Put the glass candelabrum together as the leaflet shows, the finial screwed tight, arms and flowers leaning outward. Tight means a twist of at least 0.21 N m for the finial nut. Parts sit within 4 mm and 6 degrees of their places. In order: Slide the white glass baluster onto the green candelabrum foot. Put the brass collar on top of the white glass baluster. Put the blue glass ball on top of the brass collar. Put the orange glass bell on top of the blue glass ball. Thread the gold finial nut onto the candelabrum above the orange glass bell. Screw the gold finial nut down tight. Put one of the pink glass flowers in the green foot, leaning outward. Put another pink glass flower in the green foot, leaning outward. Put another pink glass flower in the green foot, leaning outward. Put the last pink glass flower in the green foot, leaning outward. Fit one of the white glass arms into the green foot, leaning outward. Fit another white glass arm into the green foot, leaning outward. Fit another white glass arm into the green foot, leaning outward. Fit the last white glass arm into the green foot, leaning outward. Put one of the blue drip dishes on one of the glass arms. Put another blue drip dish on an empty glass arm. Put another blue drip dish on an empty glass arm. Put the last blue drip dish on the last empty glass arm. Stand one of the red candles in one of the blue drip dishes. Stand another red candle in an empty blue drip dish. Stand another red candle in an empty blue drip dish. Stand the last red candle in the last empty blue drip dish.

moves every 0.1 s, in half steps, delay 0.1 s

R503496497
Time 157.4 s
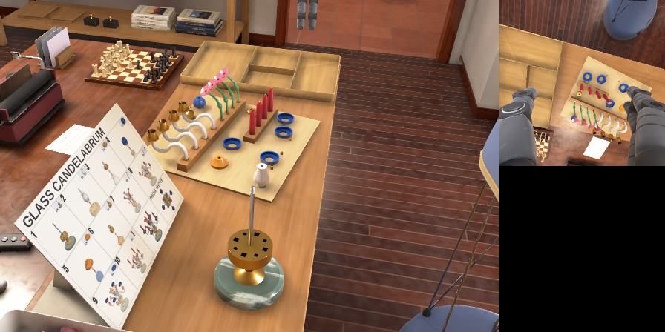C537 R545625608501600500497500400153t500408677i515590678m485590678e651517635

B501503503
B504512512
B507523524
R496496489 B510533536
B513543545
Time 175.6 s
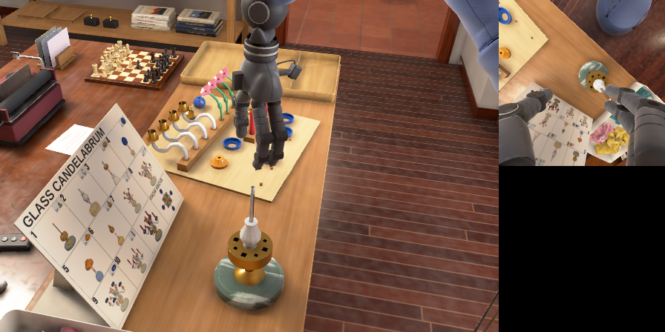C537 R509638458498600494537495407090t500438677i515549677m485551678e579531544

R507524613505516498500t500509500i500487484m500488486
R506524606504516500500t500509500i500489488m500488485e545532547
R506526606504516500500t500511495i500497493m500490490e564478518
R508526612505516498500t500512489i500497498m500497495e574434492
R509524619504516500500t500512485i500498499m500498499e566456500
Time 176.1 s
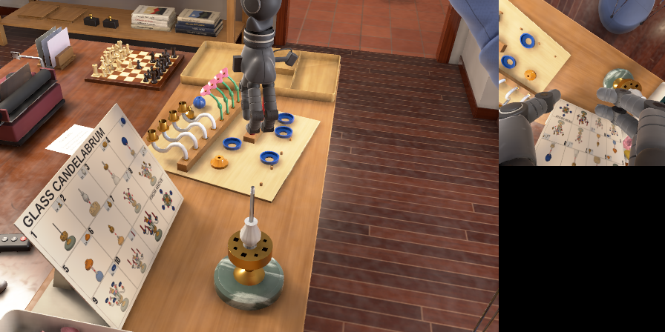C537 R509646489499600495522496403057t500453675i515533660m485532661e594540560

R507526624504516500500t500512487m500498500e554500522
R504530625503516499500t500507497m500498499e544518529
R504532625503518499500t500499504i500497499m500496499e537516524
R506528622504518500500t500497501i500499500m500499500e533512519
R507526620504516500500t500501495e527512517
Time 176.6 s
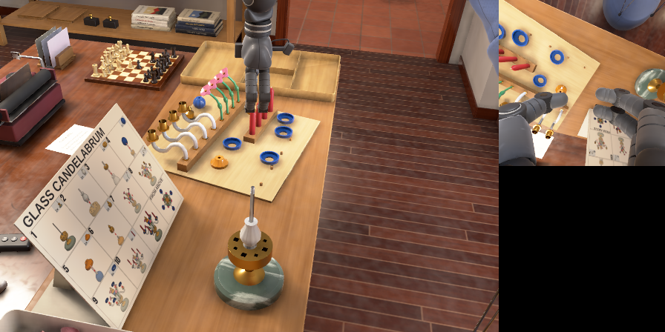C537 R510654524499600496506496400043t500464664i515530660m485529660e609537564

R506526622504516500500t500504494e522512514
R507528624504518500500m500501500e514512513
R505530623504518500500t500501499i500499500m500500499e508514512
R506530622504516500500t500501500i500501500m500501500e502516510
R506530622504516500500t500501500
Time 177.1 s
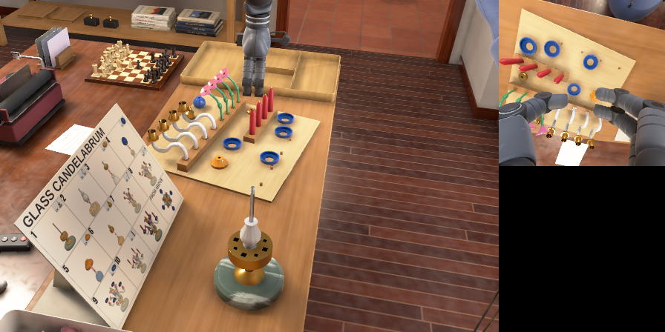C537 R511662558500600498490498401040t500467659i515529660m485529660e616539568

R506530622504516502500i500501500
R505536619504516502500
R506542617504516500500
R505554610503516499500
R504566601503514499500
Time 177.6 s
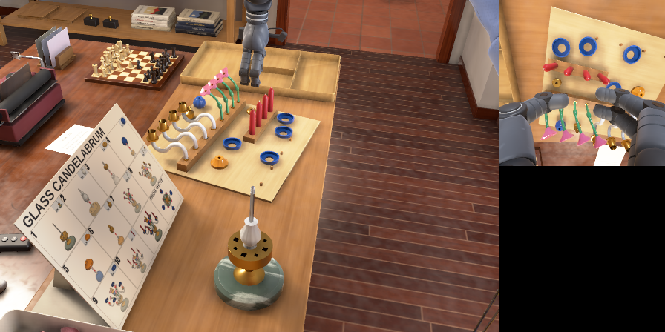C537 R511673592500600499475499403040t500468659i515530660m485530660e615545571

R503572585504512500500
R502574563504510502500
R502570538504506502500
R502560521
R501548507
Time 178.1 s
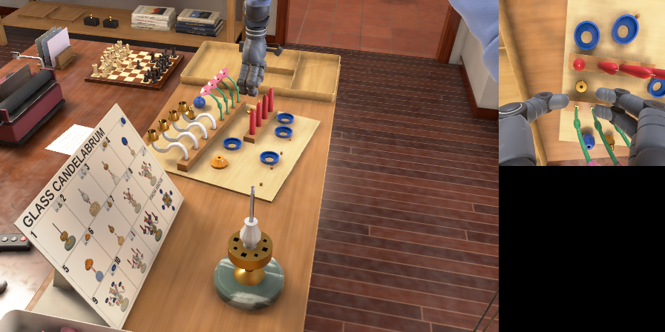C537 R512692610500600499466499406040t500468659i515530660m485530660e609557575

R502532501502502501500
R501516498
R501504498502500501500
hold
hold
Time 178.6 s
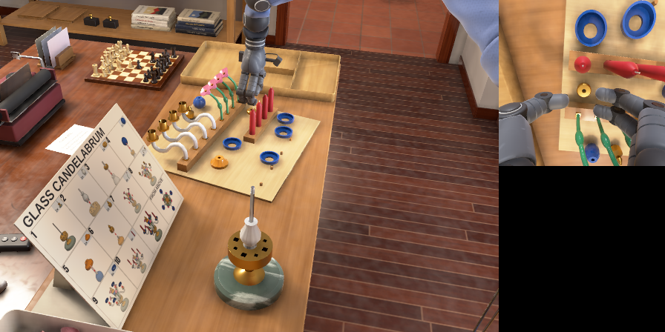C537 R512699611500600500465500406040t500468659i515530660m485530660e607562577

R503496499
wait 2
R500514496
R499532493
R500540496
R501538498
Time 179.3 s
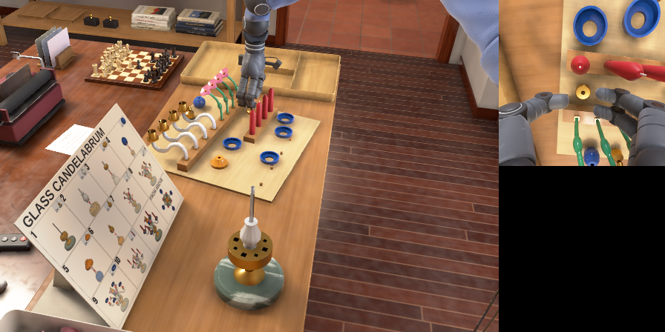C537 R511702611500600500465500406040t500468659i515530660m485530660e606564577

R503530499
R503520499
R503508497
hold
R503496499
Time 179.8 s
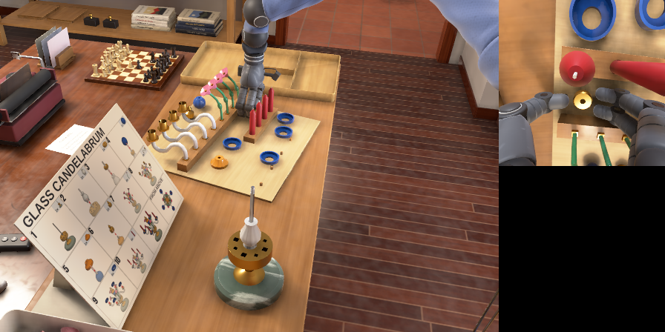C537 R511711610500600500466500406040t500468659i515530660m485530660e604568578

hold
Rt500505500i500496500m500496500
Ri500495500m500495500
Rt500505500m500495500
Rt500503500i500495500m500495500
Rt500502500i500495500m500495500
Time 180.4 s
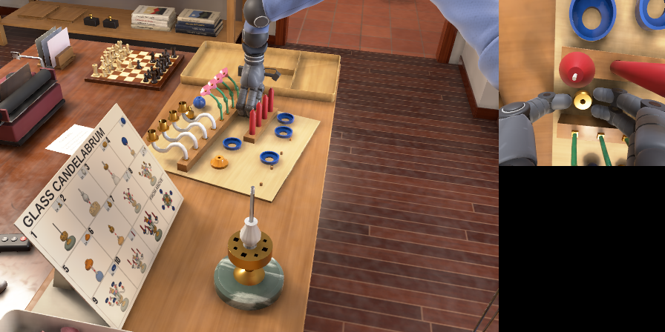C537 R511711610500600500466500406032t500472659i515527660m485526660e604568578

Rt500502500i500495500m500495500
Rt500503500i500495500m500495500
Rt500504500i500495500m500500501
Rt500499500i500495500m500501500
Rt500501499i500499500m500498499
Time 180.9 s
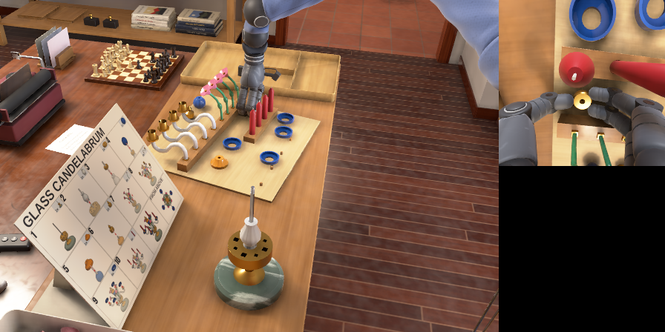C537 R511711610500600501466500406023t500476659i515520660m485521661e604568578

Rt500504497i500497498m500494498
Rt500507497i500497498m500494498
Rt500505498i500497498m500496499
Rt500505498i500496498m500496498
hold
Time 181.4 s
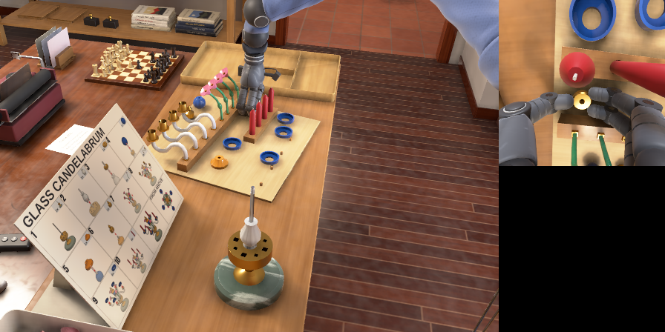C537 R511711610500600500466500406022t500476658i515519660m485520660e604568578

Rt500507498i500494498m500494498
Rt500507497
Ri500494497
Rm500493497
hold
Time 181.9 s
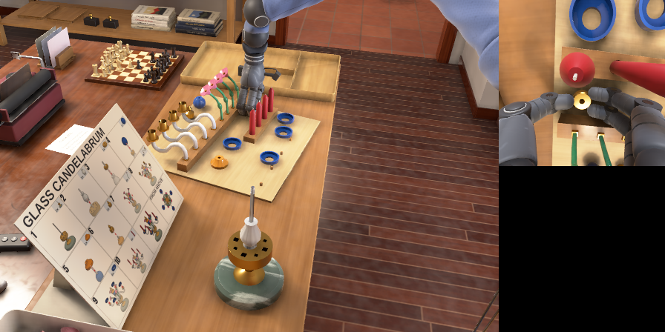C537 R511711610500600500465500406021t500476658i515519660m485520660e604568578

hold
R503480499t500507497i500493497
R503460499
R502438496500496500500
R502420490500490500500t500508497i500493496
R502402477500486500500m500492497
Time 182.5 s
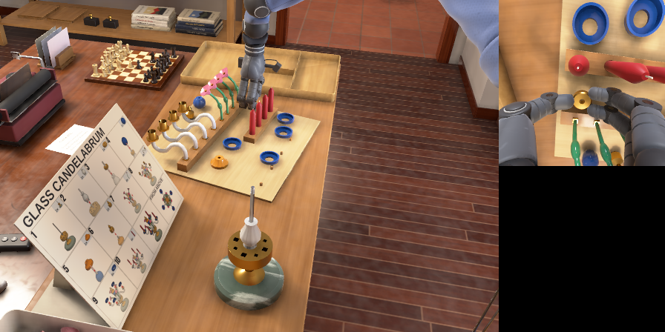C537 R511701610500600501468500405021t500476658i515519661m485520660e606564577

R502388461500482500500m500492496
R501390436500480500500
R501400417498480499500i500492496
R500416399498480499500
R499430387498480499500
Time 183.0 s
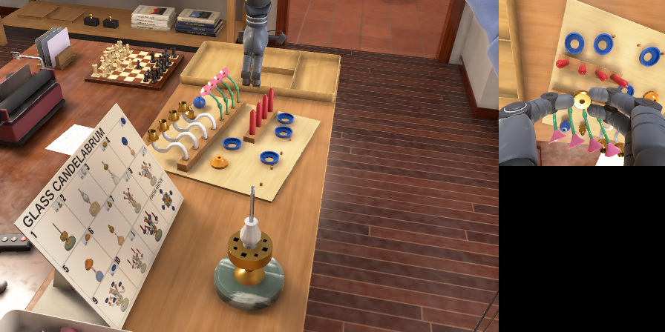C537 R511674594499600501485501401021t500476659i515519661m485520661e613546571

R499446378498482499500
R498458371498482499500
R498468369498482499500
R498470369498484499500
R498470369496484498500
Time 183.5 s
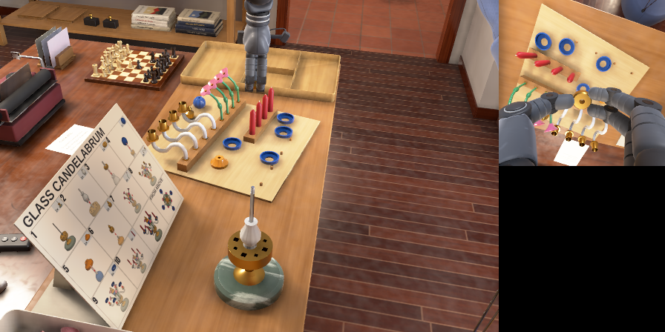C537 R511661559499600502503502400021t500476659i515519661m485520661e616537567

R499472368496484498500
R497472367498484499500
R497472367498484499500
R499472368496484498500e457494483
R498472369496484498500e453492478
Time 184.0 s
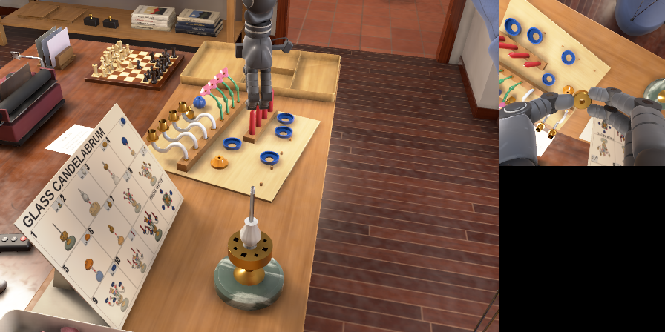C537 R510654523499600502518502402021t500476659i515519661m485520661e609534563

R498470369497484501500e448492474
R499472368497484501500e446490469
R499472368496484498500e443484461
R498470369496484498500e443478452
R499470368497482501500
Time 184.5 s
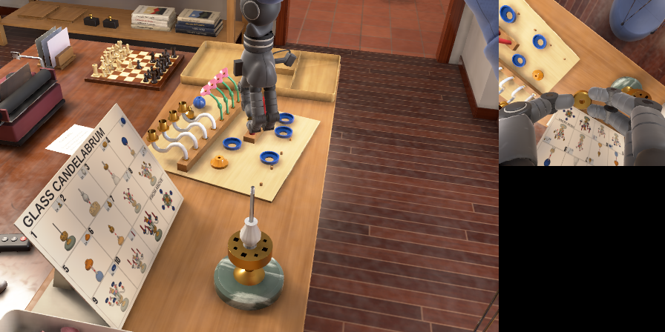C537 R509647487500600502533502406021t500476659i515519661m485520661e595528552

R499472368497482501500
R499474368496484498500
R499478372496486500500
R498484385496486500500
R500490399496486500500e449498452
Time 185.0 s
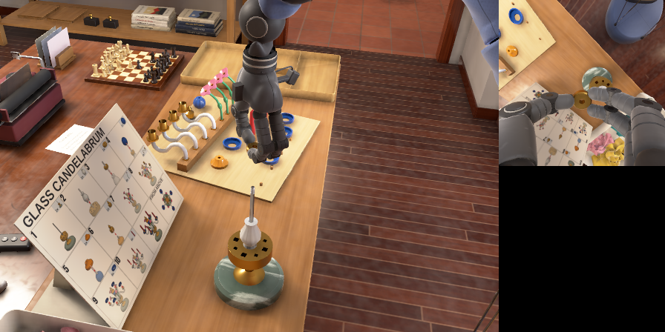C537 R509641452499600502547502412021t500476659i515519660m485520661e581517531

R500498419497490501500e445520475
R500506438496494500500e456522482
R500512462496496498500e471516487
R502512481
R502506490497498501500
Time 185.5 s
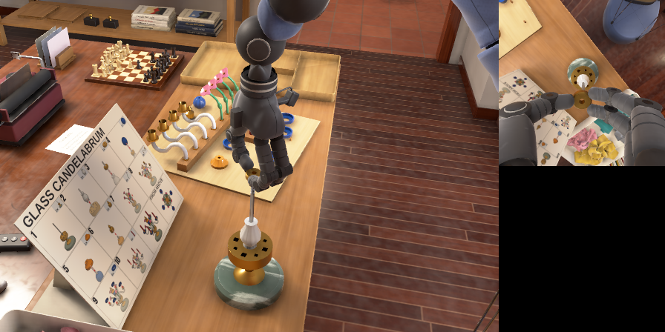C537 R509643435500600501554501416021t500476659i515519660m485520661e569517520

hold
hold
R503498499i500492495
hold
hold
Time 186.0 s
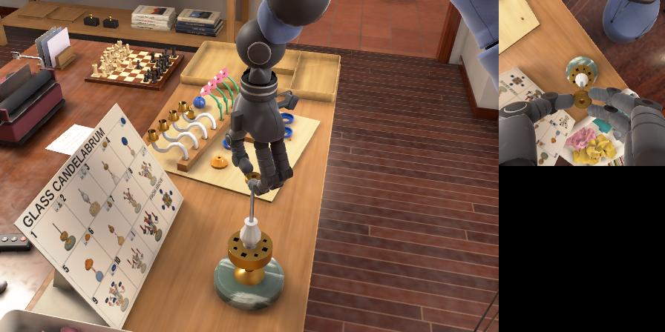C537 R509644434500600500554500416021t500476659i515519660m485520661e568518520

hold
R504498500
R503502499
R503506499
R503508499
R503508499
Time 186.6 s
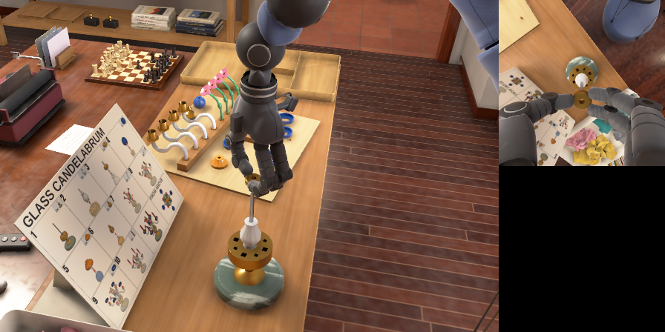C537 R509645434500600500554500416021t500476659i515519660m485520661e568518520

R503506499
R503506499
R503506499
R503506499
R503506499
